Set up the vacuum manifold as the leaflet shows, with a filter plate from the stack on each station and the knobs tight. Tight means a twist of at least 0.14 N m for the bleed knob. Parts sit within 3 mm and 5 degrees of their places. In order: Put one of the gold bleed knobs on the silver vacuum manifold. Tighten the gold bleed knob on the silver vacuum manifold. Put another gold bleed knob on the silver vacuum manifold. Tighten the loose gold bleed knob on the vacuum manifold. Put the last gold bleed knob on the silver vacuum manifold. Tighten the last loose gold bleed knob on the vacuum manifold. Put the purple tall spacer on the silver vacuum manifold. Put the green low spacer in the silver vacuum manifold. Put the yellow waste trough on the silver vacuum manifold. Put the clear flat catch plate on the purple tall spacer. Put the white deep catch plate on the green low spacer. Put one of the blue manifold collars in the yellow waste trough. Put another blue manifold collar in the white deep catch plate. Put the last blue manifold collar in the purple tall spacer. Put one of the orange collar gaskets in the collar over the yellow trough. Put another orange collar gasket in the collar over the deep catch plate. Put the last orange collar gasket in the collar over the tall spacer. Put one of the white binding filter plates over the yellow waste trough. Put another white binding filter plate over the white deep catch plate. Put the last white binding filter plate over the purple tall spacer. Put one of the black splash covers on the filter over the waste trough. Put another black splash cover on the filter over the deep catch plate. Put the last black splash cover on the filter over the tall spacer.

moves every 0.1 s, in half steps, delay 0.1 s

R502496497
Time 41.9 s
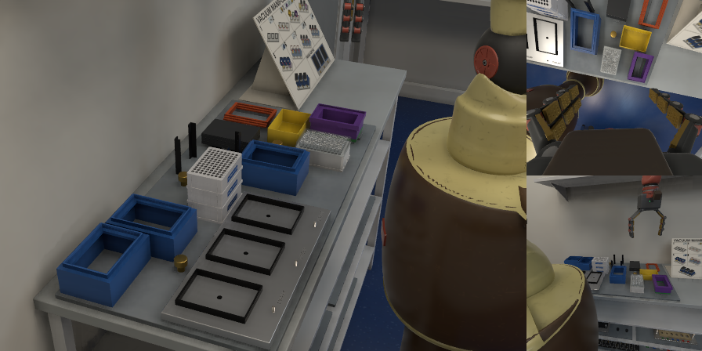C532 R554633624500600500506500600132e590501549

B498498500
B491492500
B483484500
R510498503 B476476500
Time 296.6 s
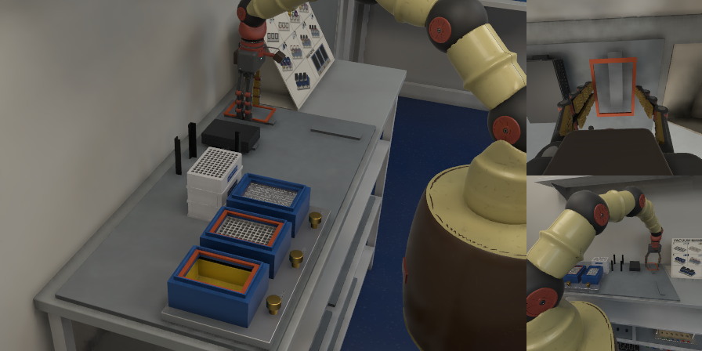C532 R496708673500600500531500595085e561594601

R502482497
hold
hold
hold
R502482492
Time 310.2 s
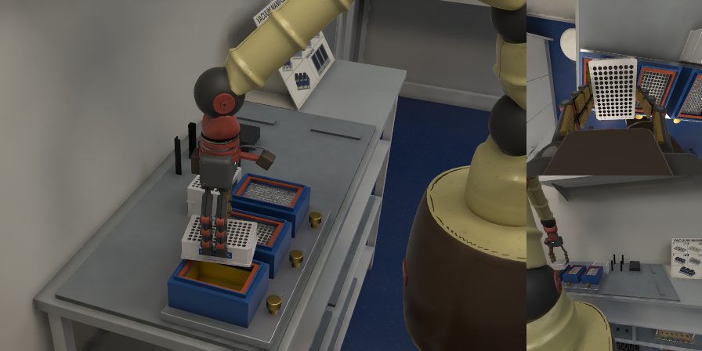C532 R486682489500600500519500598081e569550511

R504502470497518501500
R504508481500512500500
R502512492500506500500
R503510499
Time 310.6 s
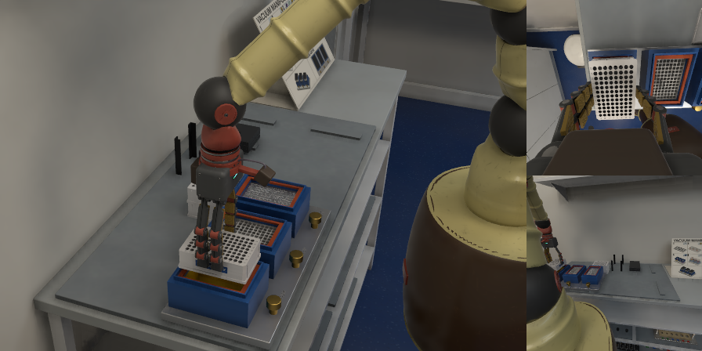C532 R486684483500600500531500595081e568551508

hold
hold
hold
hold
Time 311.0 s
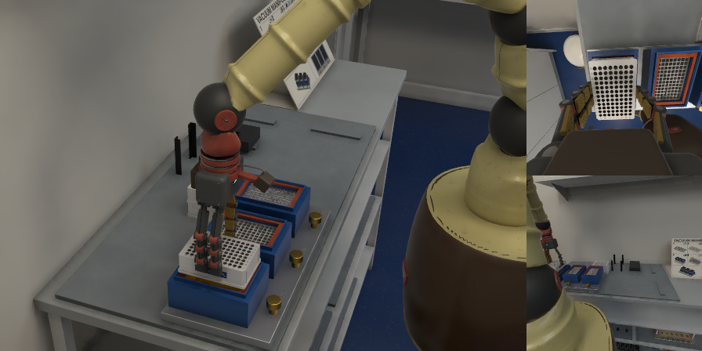C532 R486685483500600500531500595081e568551509

hold
R499502502
R498506503
R501510503
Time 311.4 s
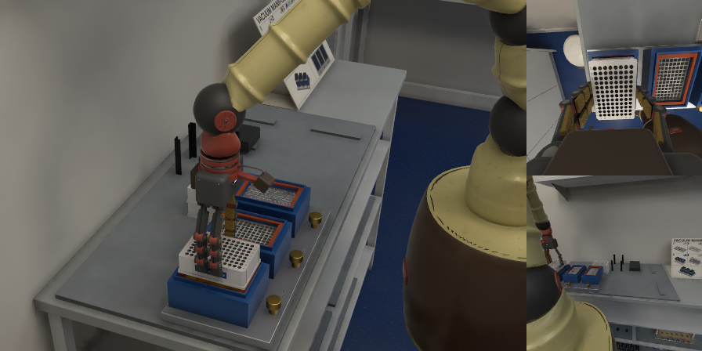C532 R486686483500600500531500595081e567552508

R503508502
R503506502
R502504504
hold
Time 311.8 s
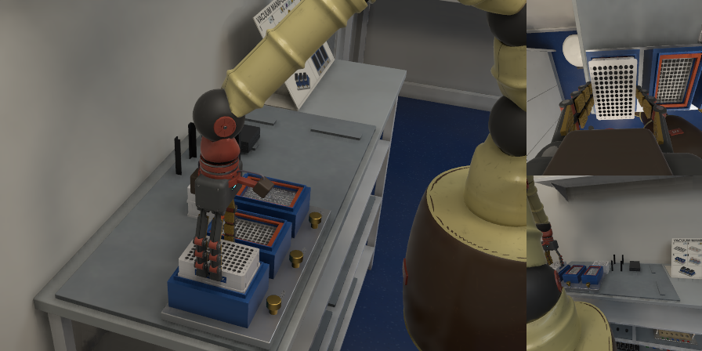C532 R486688483500600500531500595081e566553508

hold
hold
R501498503500498500514
hold
hold
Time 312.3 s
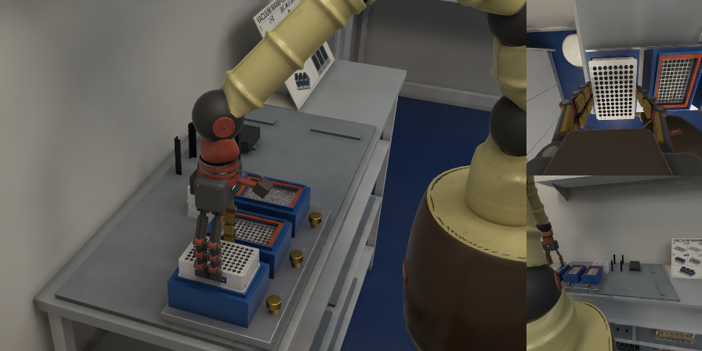C532 R486688484500600500531500595081e566553508

hold
hold
R503496502
hold
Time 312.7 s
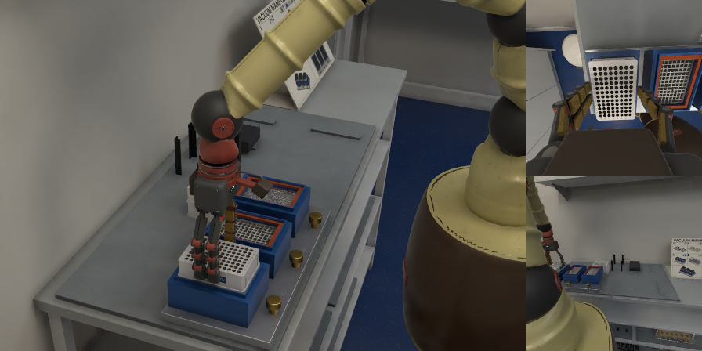C532 R486688484500600500531500595095e566553508

hold
hold
hold
R502486501
R502470504
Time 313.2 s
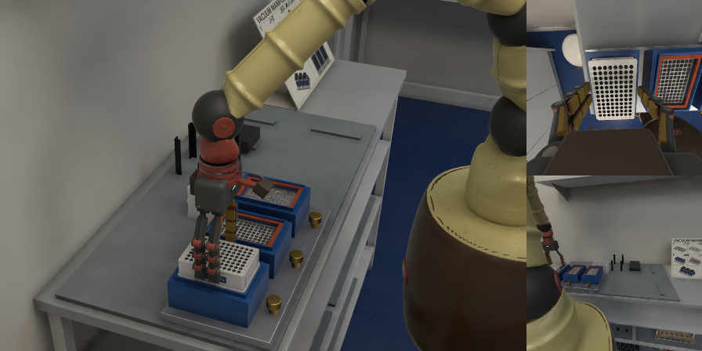C532 R486688484500600500531500595095e566553508

R502448513
R502436524500500500537
R500444539
R498466555
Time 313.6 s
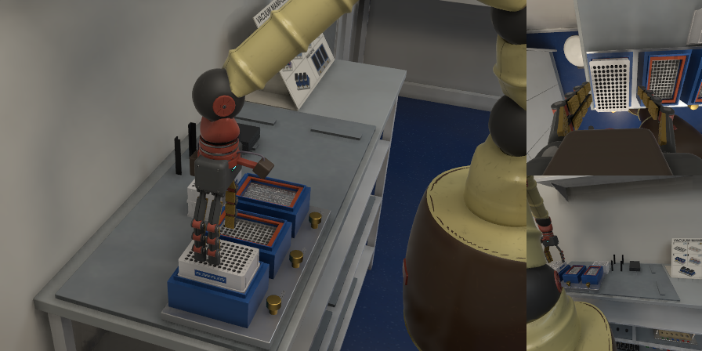C532 R486677488500600500530500595095e571548511

R496494572
R494512585
R495522597
R493522605
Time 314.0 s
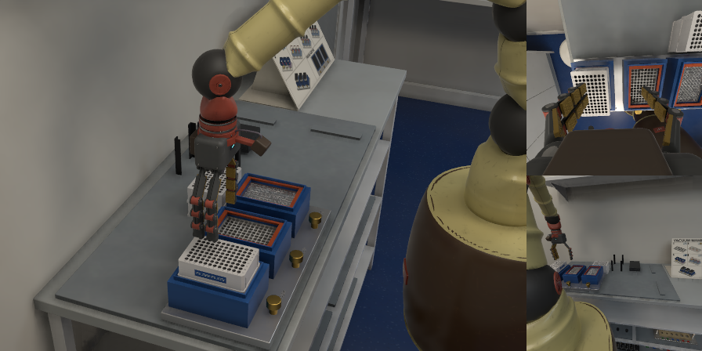C532 R484679504501600499531500595117e570548518

R493522613
R492522614
R492522614
R491522613
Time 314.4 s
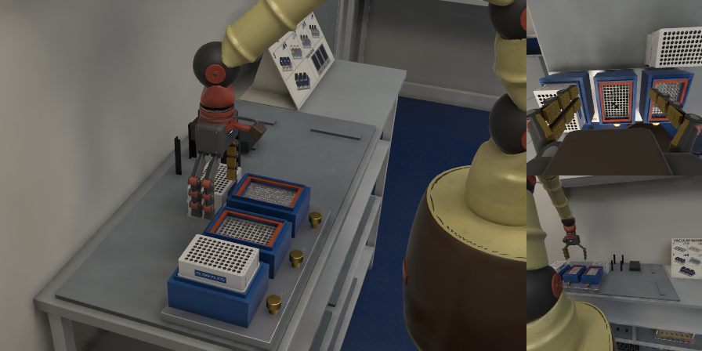C532 R482684526501600499530501595132e567551527

R492524614
R493524613
R496522605
R495518595
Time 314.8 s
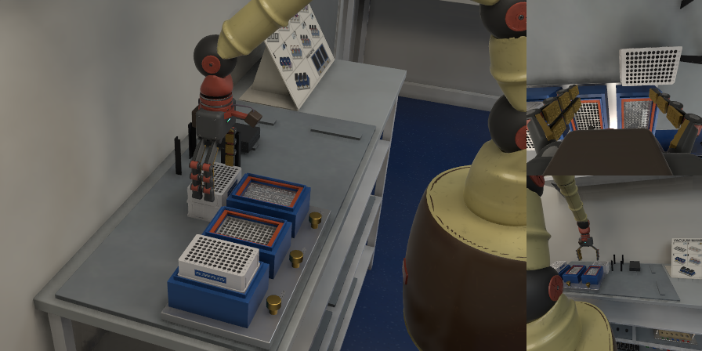C532 R481689549501600499531501595132e563554537

R496516581
R497516568
R495520551
R496524537
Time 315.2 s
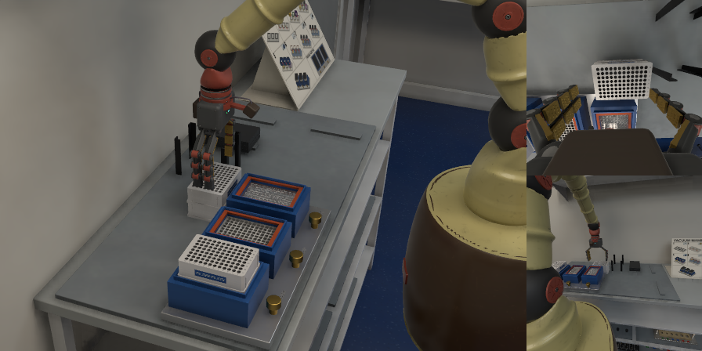C532 R480694563501600499531501595132e560558544

R499520521
R500512507
R503504499
R503500499
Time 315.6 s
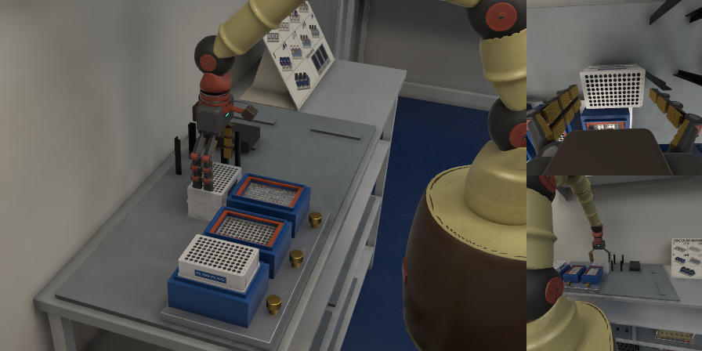C532 R479697566500600500531500595132e558560545

hold
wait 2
R499500497501500503500
R498506496
R499518497
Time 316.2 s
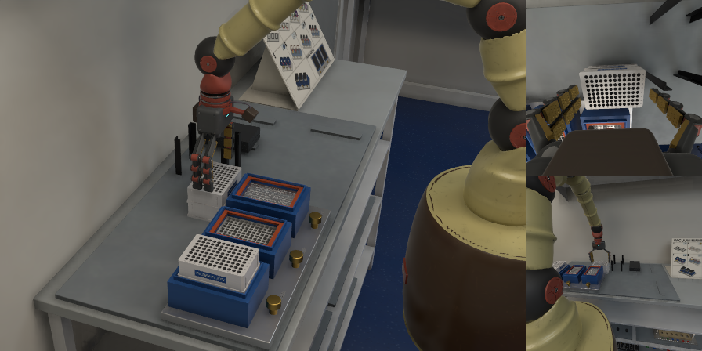C532 R479698566499600500531500595132e558560545

R501526498
R503522499
R503512499
hold
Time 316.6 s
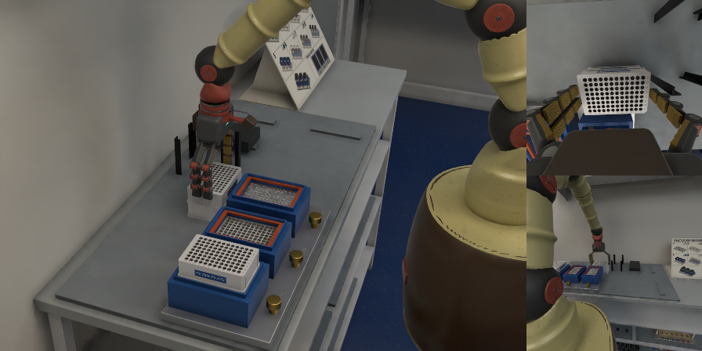C532 R478703566499600500531500595132e556563546

hold
hold
R500498500500500500484
R500498500
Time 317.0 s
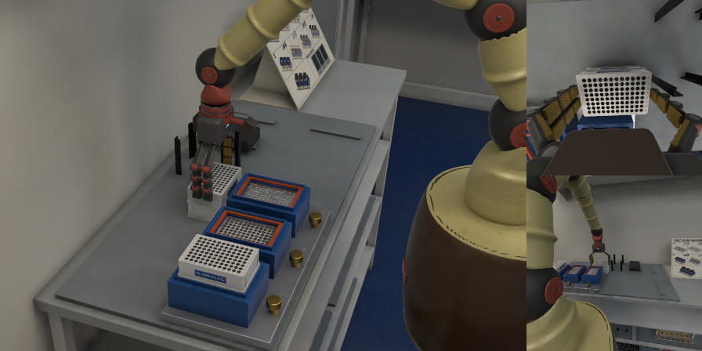C532 R479703565499600500531500595132e556563546

hold
hold
hold
hold
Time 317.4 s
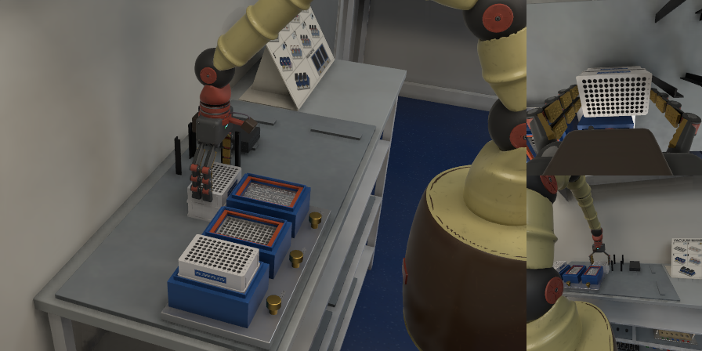C532 R478703565499600500531500595124e556563546

hold
hold
R503496499
R503488499500500500504
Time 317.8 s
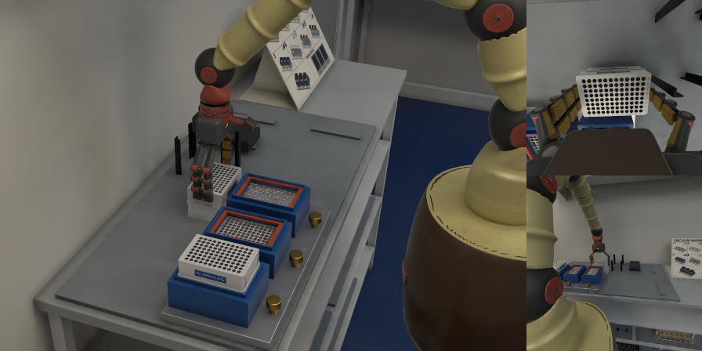C532 R478703565499600500531500595123e556563546

R503476499
R502456501
R502444501
R502448501
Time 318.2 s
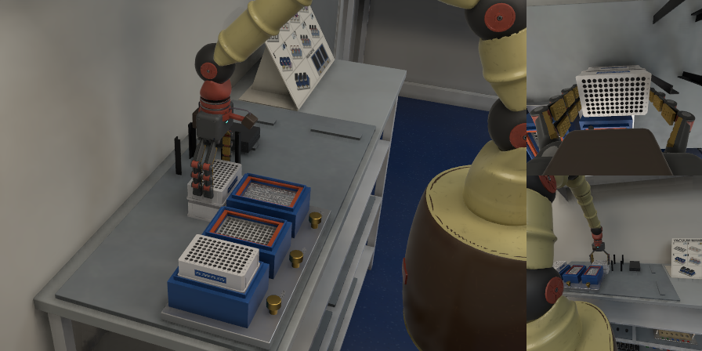C532 R479698566499600500530500595123e559559545

R502462501
R502480501
hold
hold
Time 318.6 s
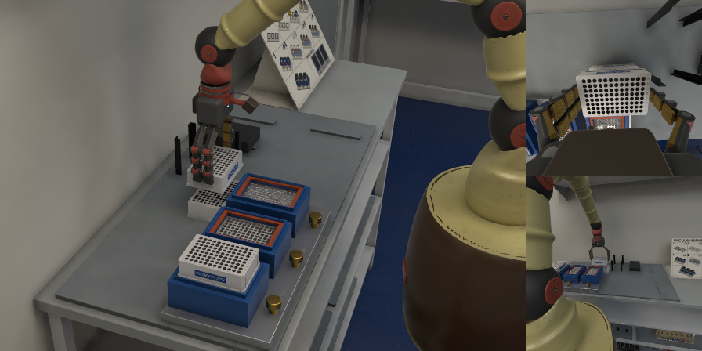C532 R479692566499600500531500595123e560557544

hold
hold
hold
R504488493500504500500
R505478487500510500500
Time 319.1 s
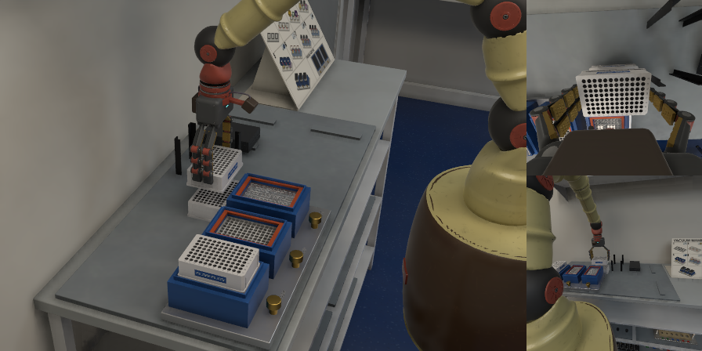C532 R479692566499600500531500595123e561557544

R509462477500520500500
R515452467500530500500
R521454454500544500500
R524468440500554500500
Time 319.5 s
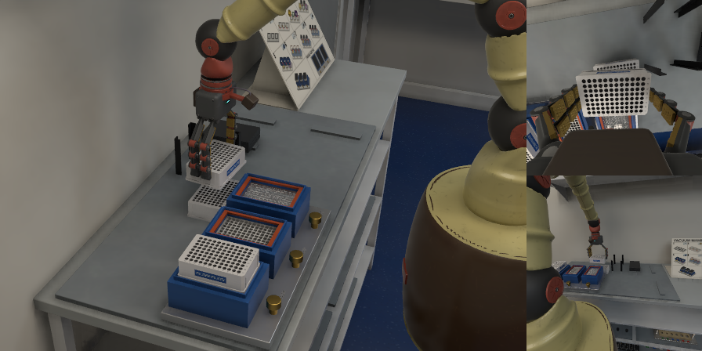C532 R480685561499600501546500589123e566552540

R527486428500564500500
R530498418498572499500
R538506413498578499500
R541508412497582501500
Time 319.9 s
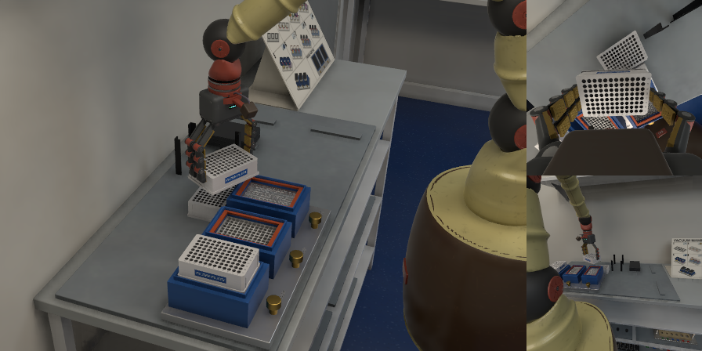C532 R485683546499600501582500558123e570549533

R539508411499580502500
R537506415497578501500
R533506424498570499500
R528504438498560499500
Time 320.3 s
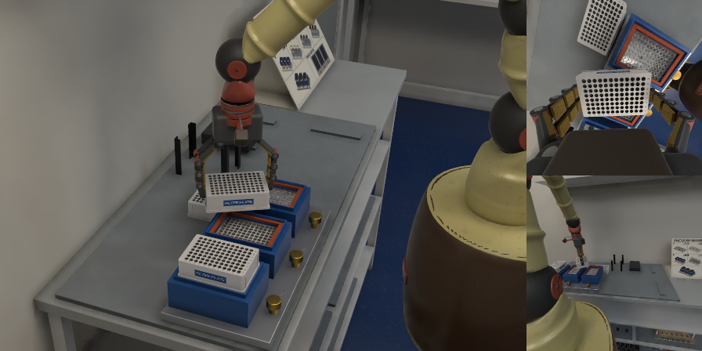C532 R492685529499600502600501505123e575547526

R523502453498546499500
R519500465497536501500
R514504476497524501500
R511508486499516502500
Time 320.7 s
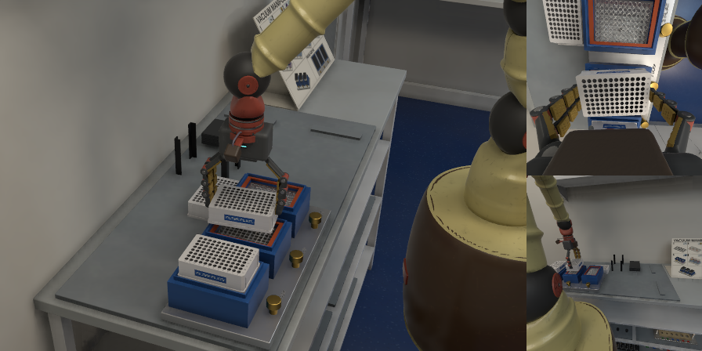C532 R496686519500600501597500474123e576546523

R506510494
R504506498500502500500
R502502501
hold
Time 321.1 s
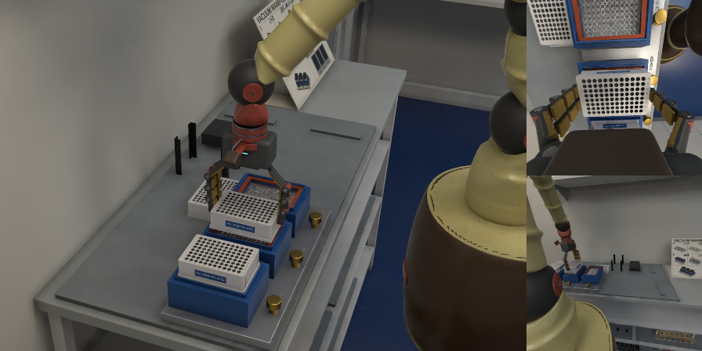C532 R497688518500600501595500469123e575547522

hold
hold
hold
R501500503
R499504506498500499500
